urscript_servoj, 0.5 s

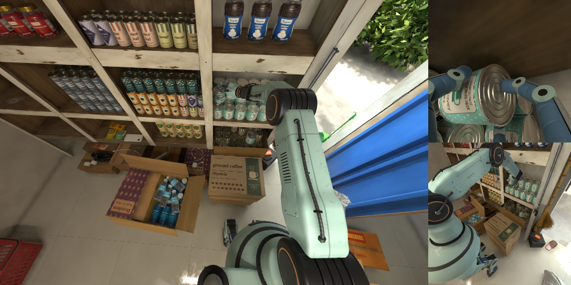R joints -3 61 62 -80 -42 115, 779 215 504, 60 70 -38, 78 -42 45, 55, tips 0 -47 146, 9 6 145, -42 24 146. Torso joints 288. Base. Camera 41 213 1079, 52 2 -85, 4 -100 0
servoj([-0.0579, 1.0664, 1.0794, -1.3986, -0.7406, 2.0104])
rq_move(157)
set_thumb([0.000, -0.047, 0.146])
set_index([0.009, 0.006, 0.145])
set_middle([-0.042, 0.024, 0.146])
set_torso([0.288])
set_base([0.000, 0.000, 0.0000])

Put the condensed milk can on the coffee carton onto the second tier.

servoj([-0.0615, 1.0875, 1.0312, -1.4213, -0.7327, 2.0456])
rq_move(183)
set_thumb([0.000, -0.019, 0.138])
set_index([-0.007, -0.003, 0.135])
set_middle([-0.008, 0.000, 0.132])
set_base([0.000, 0.000, -0.0001])
